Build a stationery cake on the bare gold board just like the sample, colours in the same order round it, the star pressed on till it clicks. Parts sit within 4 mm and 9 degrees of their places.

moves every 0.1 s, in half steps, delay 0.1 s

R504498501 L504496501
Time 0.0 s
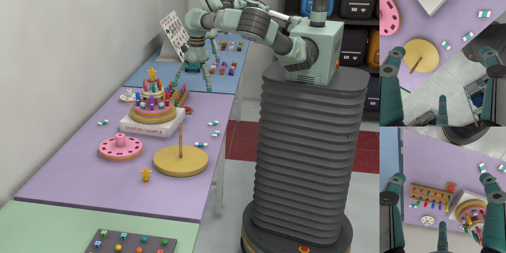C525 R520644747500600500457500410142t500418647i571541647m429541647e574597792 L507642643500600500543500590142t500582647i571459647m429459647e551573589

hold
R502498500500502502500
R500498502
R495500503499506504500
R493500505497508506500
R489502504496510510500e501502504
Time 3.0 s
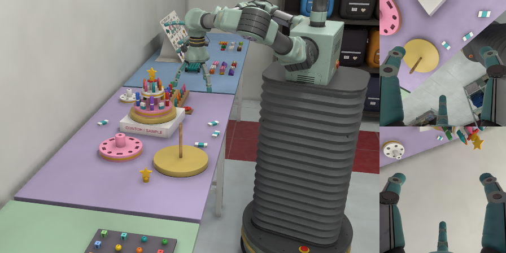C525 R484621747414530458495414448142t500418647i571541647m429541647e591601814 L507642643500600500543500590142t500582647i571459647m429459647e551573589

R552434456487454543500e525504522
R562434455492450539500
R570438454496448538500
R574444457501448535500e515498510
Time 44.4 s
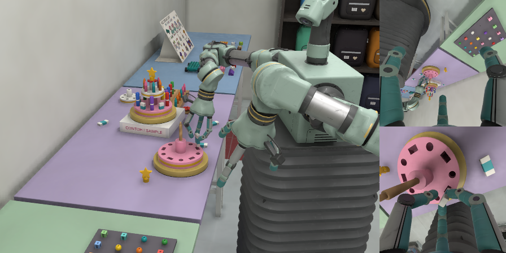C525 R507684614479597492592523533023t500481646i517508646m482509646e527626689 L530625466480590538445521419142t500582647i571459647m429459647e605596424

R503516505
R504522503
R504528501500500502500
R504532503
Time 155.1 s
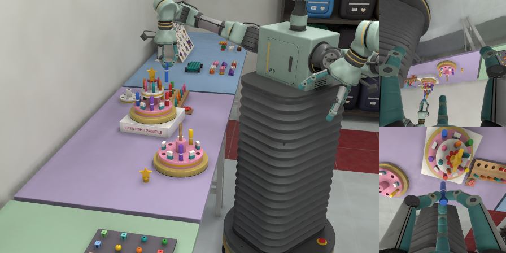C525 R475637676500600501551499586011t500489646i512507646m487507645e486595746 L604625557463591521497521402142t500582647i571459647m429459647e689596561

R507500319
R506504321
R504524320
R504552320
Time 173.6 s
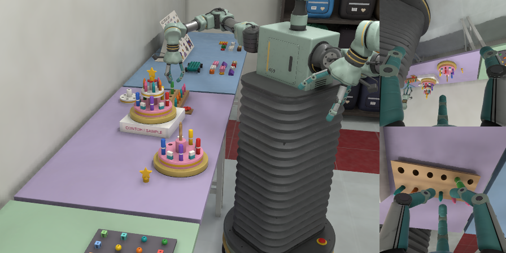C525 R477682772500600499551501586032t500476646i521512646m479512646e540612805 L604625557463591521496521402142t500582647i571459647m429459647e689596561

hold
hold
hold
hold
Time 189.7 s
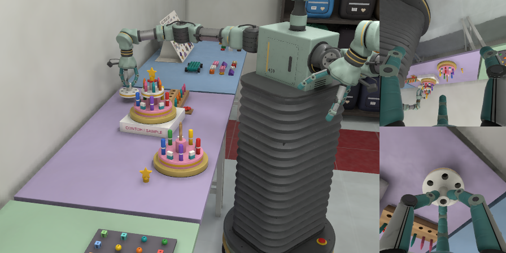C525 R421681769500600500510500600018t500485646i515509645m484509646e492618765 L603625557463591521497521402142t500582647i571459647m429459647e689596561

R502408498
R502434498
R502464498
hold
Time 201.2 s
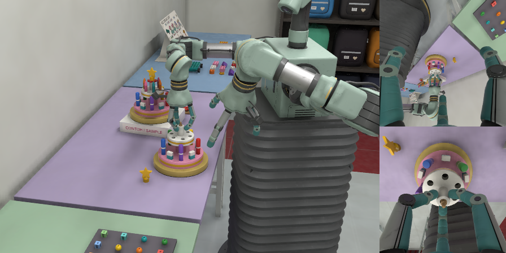C525 R492672608502600499565499576031t500477646i520512646m479512647e492618679 L526625512480590537446521419142t500582647i571459647m429459647e601596470

Ri503501501
Rm499500500
hold
R504488503
R504472503
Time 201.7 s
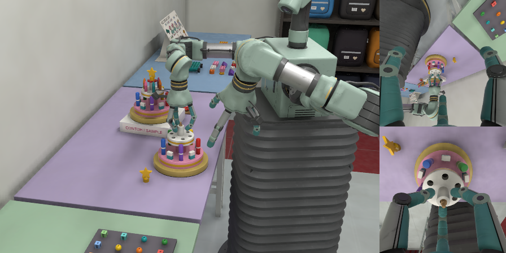C525 R492671608502600499565499576036t500475646i522513647m477513647e492618679 L526625512480590537446521419142t500582647i571459647m429459647e601596470

R501454504
R501440508
R500446528t500504500i496498500m505498500
R498462561
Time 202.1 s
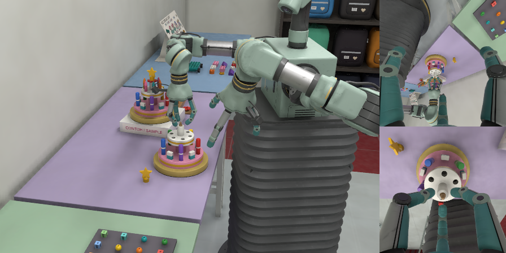C525 R491663611502600499565500576031t500477646i521512647m479512647e493612680 L526625512480590537446521419142t500582647i571459647m429459647e601596470

R496484601t500499500i499500499m501499499e519498594
R492494638500498500500t500505499i492496497m507495497
R491498661t500502500i499499500m501499500
R489498670500496500500t500506498i493496497m507496497
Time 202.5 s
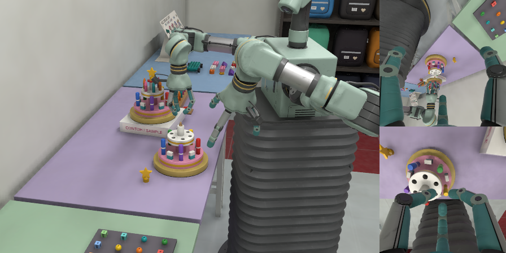C525 R490662633502600499564500577023t500480646i516509645m484509646e498612699 L526625512480590537446521419142t500582647i571459647m429459647e601596470

R491498673502496500500t500511495i486492493m515492493
R491498673502496500500t500499501i502501501m498502501
R491498673t500495503i507504504
R488496674500496500500
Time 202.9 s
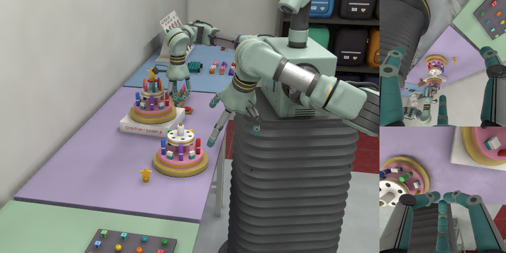C525 R488662658501600499562500578018t500482646i514508645m486508645e512610724 L526625512480590538446521419142t500582647i571459647m429459647e601596470

R490498675
R490498675502496502500
R490504675
R489512672
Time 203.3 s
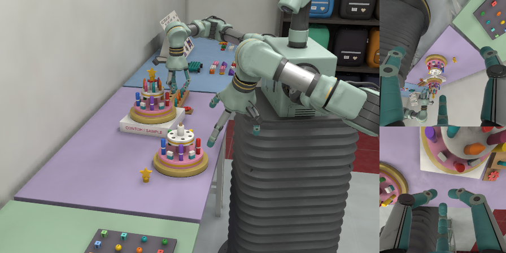C525 R486662691501600499561500579025t500479647i518510647m482511646e530610742 L526625512480590537446521419142t500582647i571459647m429459647e601596470

R489534672502498500500
R489564672502496500500
R490594666
R491612655502496502500
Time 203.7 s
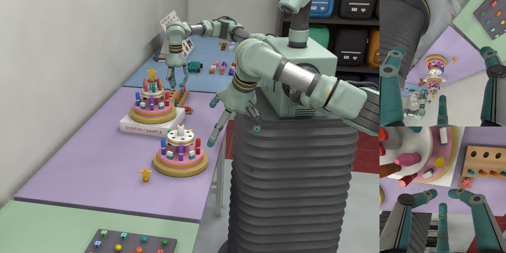C525 R484671716501600500560500580025t500479647i518510647m482511646e545614750 L526625512480590537446521419142t500582647i571459647m429459647e601596470

R494606627
R498582587
R498550548
R501522520
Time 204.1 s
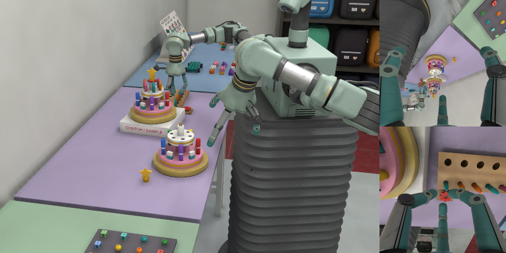C525 R483686734500600500559500581025t500479647i518510647m482511646e550618752 L526625513480591537446521419142t500582647i571459647m429459647e601596470

hold
hold
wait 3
R500498498
R501498496
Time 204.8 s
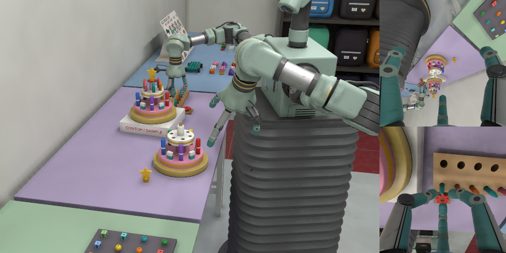C525 R483687734500600500559500581025t500479647i518510647m482511646e550619753 L526625512480591537446521419142t500582647i571459647m429459647e601596470

hold
hold
hold
R502512500
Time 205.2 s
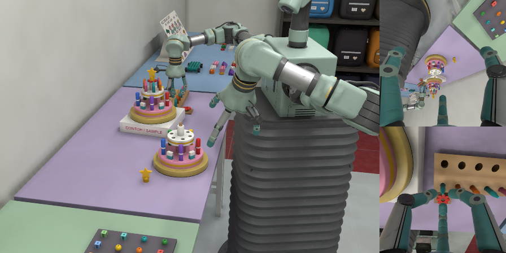C525 R483687734500600500559500581025t500479647i518510647m482511646e550619752 L526625512480591537446521419142t500582647i571459647m429459647e601596470

R500524500
R502534500
R500532500
R502528500
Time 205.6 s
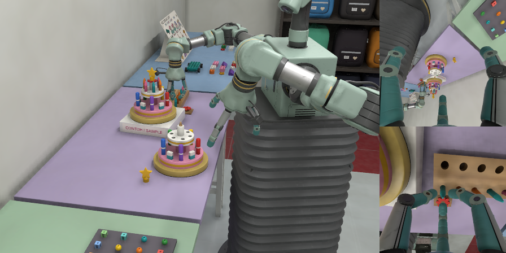C525 R482692734500600500559500581025t500479647i518510647m482511646e549620752 L526625512480591537446521419142t500582647i571459647m429459647e601596470

R502522500
hold
hold
hold
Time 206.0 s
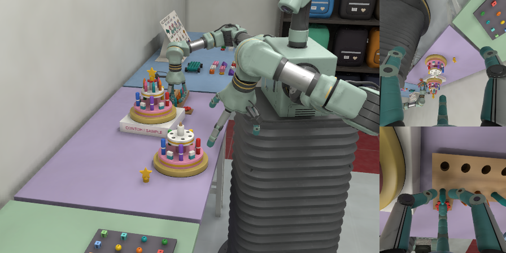C525 R483696734500600500559500581025t500479647i518510647m482511646e549621752 L526625512480591537446521419142t500582647i571459647m429459647e601596470

Rt500505500i496498500m503498501
Ri496497500
Rt500506500i495497500m504497500
Rt500506500i495497500m505497500
Rt500506500i495497500m505497500
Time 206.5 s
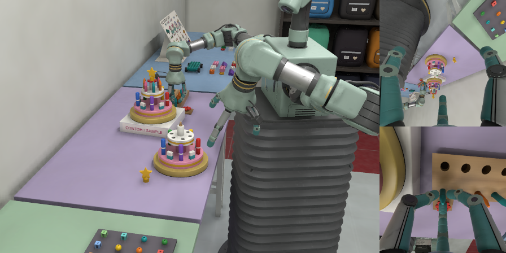C525 R482695734500600500559500581015t500485647i514508647m486508647e549621752 L526625512480591537446521419142t500582647i571459647m429459647e601596470

Rt500506500i495497500m505497500
Rt500503499i496498498m504498498
Rt500507495i490494493m510494493
Rt500512492i484491489m517490489
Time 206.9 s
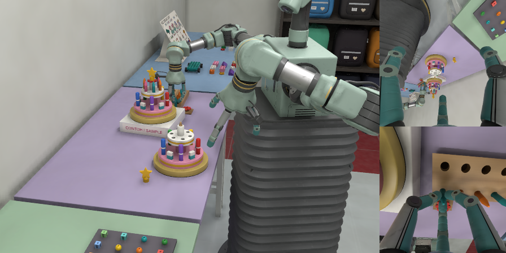C525 R482695734500600500559500581009t500489647i511506647m488507647e549621752 L526625512480591537446521419142t500582647i571459647m429459647e601596470

Rt500514492i482490488m518490488
hold
hold
R502482498
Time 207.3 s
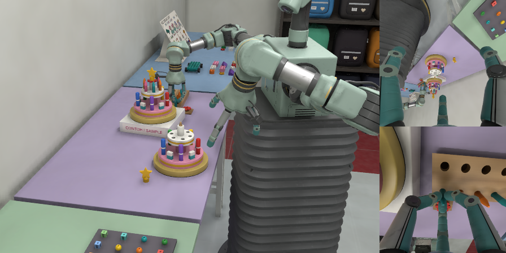C525 R482695734500600500559500581007t500490646i510506646m489506646e549621752 L526625512480591537446521419142t500582647i571459647m429459647e601596470

R502464498
R501428494
R503398484
R505372454
